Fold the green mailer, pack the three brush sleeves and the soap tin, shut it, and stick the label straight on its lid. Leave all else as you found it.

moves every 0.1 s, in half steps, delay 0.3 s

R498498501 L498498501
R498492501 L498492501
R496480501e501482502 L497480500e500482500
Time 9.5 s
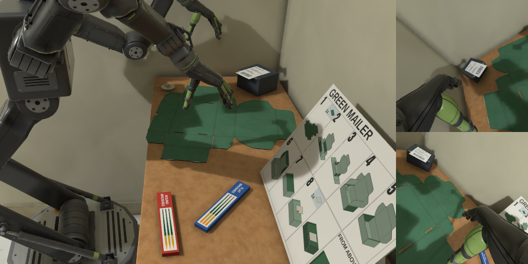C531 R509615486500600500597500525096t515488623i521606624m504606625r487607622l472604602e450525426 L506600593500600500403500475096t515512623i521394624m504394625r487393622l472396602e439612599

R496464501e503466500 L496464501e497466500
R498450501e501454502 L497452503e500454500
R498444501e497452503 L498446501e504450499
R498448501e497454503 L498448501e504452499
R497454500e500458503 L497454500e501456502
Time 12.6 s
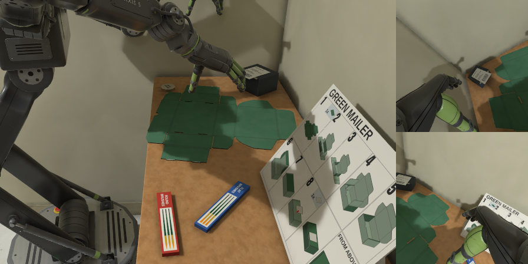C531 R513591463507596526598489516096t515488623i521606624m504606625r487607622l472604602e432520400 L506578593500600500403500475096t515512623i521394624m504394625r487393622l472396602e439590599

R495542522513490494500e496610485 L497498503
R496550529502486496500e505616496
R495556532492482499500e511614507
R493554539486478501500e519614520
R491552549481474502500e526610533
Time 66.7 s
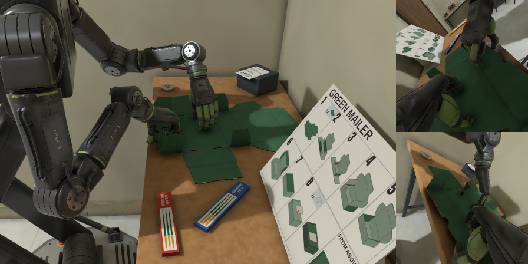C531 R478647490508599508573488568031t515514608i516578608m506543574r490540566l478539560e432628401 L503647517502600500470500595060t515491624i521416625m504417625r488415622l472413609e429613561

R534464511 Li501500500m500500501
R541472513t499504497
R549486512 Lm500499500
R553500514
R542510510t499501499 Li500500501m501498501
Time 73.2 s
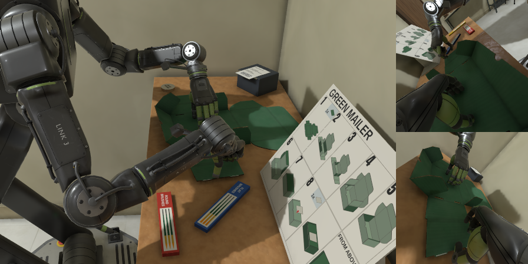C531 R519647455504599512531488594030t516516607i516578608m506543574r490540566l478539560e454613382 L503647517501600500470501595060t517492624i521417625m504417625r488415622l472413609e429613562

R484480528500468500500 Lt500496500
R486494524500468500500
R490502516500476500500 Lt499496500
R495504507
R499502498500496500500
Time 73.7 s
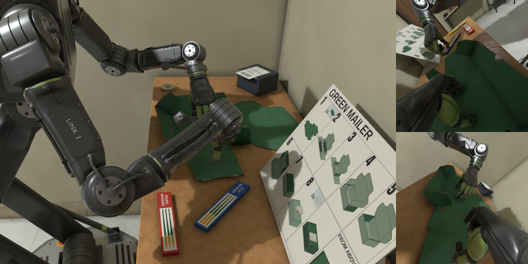C531 R515639463501599512503488599030t516516607i516578608m506543574r490540566l478539560e462610385 L503647517501600500470500595061t517491625i521415625m504416625r488415622l472413609e429613562

R500498490500494500500 Lt498496500
R501494489500494500500
Lt497496500
Li500500501m500495502
R500500500
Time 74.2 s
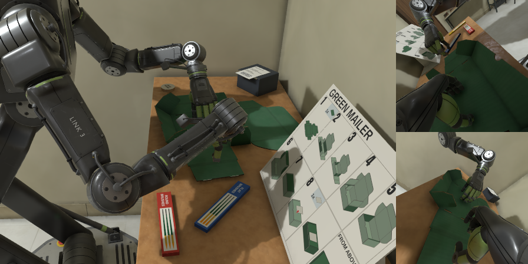C531 R514639463500599512492488599030t516516607i516578608m506543574r490540566l478539560e464610387 L503647517501600500470500595061t517491625i521415625m504416625r488415622l472413609e429613562

Lt497495500
Lt496495500m500494501
hold
R500500500
hold
R500500500 Lt496495499i500500499
Lt495495499
R500500500
Rt501505500i501495500
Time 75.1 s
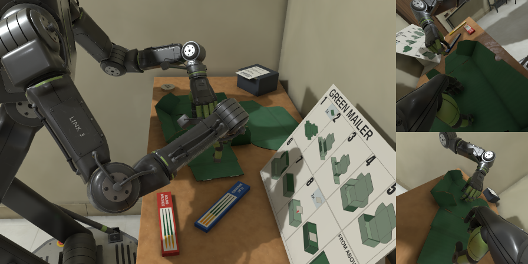C531 R514639462499599512492488599030t516516607i516578608m506543574r490540566l478539560e464609386 L503647517501600500469501595060t516491625i521416626m504415626r488415622l472413609e428614562

hold
Ri501495500 Lt496496500
Rt500503500i500495500
Ri500495500
Ri500495500
Rt500501500i500495500 Lt496497501
Rt501503500i501495500 Li500501501
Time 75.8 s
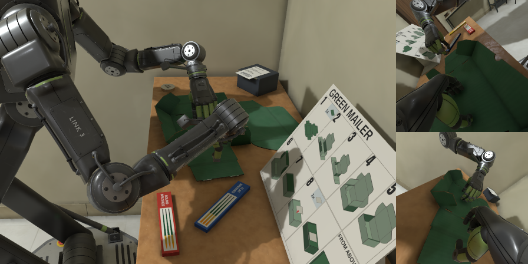C531 R514640462499599512492488599022t517521607i517572608m506543574r490540566l478539560e464609386 L503647517501600500469501595060t515490624i521415625m504415625r488415622l472413609e428614562

Rt501504500i501495500 Lt497497501
Rt501504500i501495500
Rt500504500i500495500 L496518501
Rt500504500i500495500 Li500499499
Ri500495500 Lt497498499
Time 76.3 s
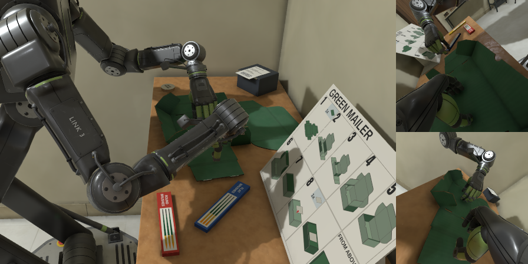C531 R514640462499599512492488599014t517525607i518565608m506543574r490540566l478539560e464609386 L503647517501600500469500595059t515490625i521416626m504415625r488415622l472413609e429613562

Rt500504500i501495500 Lm501496501
Rt500504500i501495500
Rt500504499i501495499
Rt500504499i500495499 Lt497498500i500500501
Rt500504500
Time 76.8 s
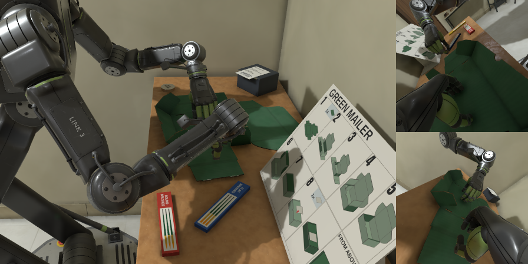C531 R514640462499599512492488599005t517531607i518557608m506543574r490540566l478539560e464609386 L503647517501600500469500595060t515490624i521415625m504415625r488415622l472413609e429613562

Rt500503500i500498500
Rt500504500 Lm500497502
Rt500504500
Rt500505500 Lm500497501
Rt500502500
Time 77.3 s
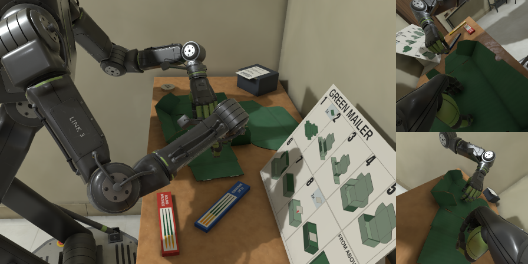C531 R515640462499599512492488599000t517537607i519551608m506543574r490540566l478539560e464609386 L503647517501600500469501595060t515491624i521415626m504415625r488415622l472413609e428614562

Rt501505497i501495497m500500499r500500499l500500499 Li501500499
Rt502511492i503488492m500500497r500500497l501500497 Lt498498500
R500498500t503518487i504483487 Lm500497501
R500494497t503519487i504483487m500500497r500500497l501501497
R500488500498500501500m500500497r500500497l501500497
R498472510490500500500m500500497r500500497l500500498
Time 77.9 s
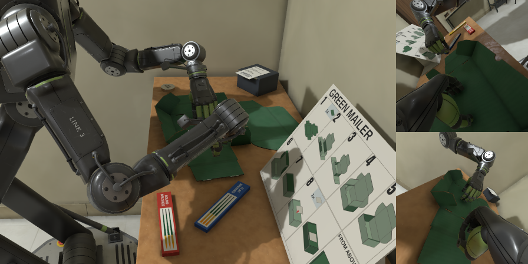C531 R515640462499599512492488599000t517541606i519551607m506543573r490540565l478539559e464609386 L503647517501600500469501595060t515491624i521416625m504415625r488415622l472413609e429614562

R495458525480500498500m500500497r500500497l500500498
R489450547469498497500m500500497r500500497l500500498 Li499500501
R482452566459498497500m500500497l500501498 Lm500497502
R479462582453500497500m500500497r500501497l500501498
R476478591455502495500m500500497l500501498
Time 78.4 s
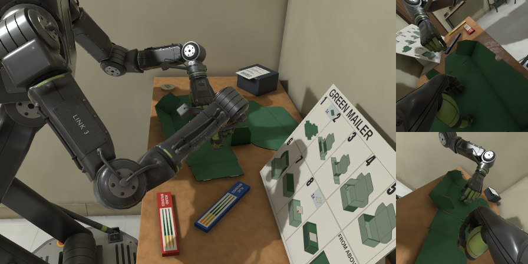C531 R514635463499600507492493599000t517541606i519550607m507543569r490540561l479540555e469607388 L503647517501600500469500595061t515491624i522416625m504415625r488415622l472413609e429614562

R477496589458500496500m500501498
R478508575463500496500m500501498r500501499l500501499 Lm500498501
R484512554473500496500m500501499e520474572 Lt498498501
R492510525487500497500r500502499e513480528
R507494474517500502500e498502450 Li500501499
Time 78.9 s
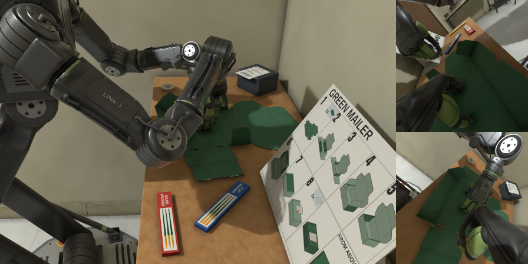C531 R509627484503594465492535593000t517541606i519550607m507544564r490541557l478541552e485599415 L503647517501600499469501595060t515491624i521415626m504415626r488415622l472413609e428614562

R519478425546500506500
R523482401559500506500r499501500
R521494406555500504500 Lt498500500m500499501
R515498442533500502500 Li500499501
R505498481
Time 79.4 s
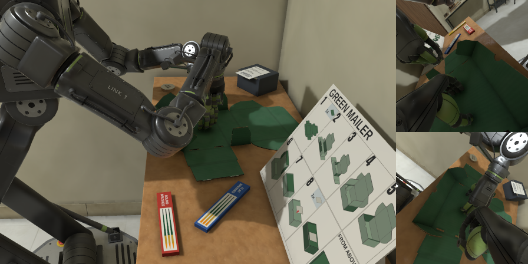C531 R509627484502595468492532594000t517541606i519550607m507545563r490543556l478542551e486598412 L503647517501600500470500595059t515490625i521416625m504414626r488415622l472413609e429613561

Lt499498499
hold
R498500501 Lt499498499
Lm500498501
R500498497503500500500t503516489i504486489m500500501
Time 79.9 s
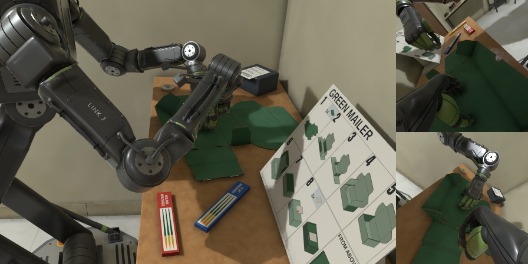C531 R512626472501600493492507599000t517541606i519550607m507545563r490543556l478542551e478601394 L503647517501600500469500595061t515491625i521415626m504416625r488415622l472413609e429613561

R502494496506500501500t501505496i501499496m500498503r500500503l501499503 Li500501499
R501482494508500501500t500490500i498514500m500500506r501496506l501498507
R502466496510500500500t499483501i498518501m500499506r500498505l500498505
R502452499508500501500t499484501i497516502m500500506r500498506 Lt499497501m500498501
R500444500t500490501m499500506r500500504l500500502 Li500500501
